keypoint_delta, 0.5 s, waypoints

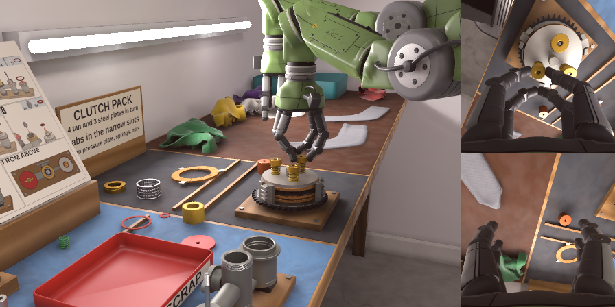R 107 250 1184, -1 100 0, -14 0 -99, 126, tips 18 -74 147, 18 74 147, -18 74 147, -18 -74 147. L 134 286 926, 0 100 0, -98 0 -17, 17, tips 18 16 146, 18 -17 146, -18 -6 142, -18 6 142. Base. Camera 391, 0 29 96, 100 1 0

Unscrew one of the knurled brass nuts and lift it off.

R500500500 L499499500497500496505500502t500503500i500499500m500498501r500502500 B500500500
